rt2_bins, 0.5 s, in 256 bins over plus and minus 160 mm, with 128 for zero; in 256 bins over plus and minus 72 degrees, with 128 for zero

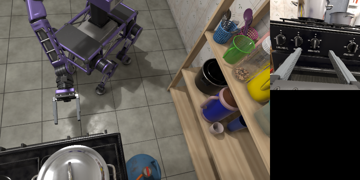R 689 404 785, 70 71 -1, 71 -70 2, 80. Camera 803 694 1596, -44 -15 -88, -54 83 13

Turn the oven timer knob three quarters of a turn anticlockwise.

0 130 129 128 129 128 128 0
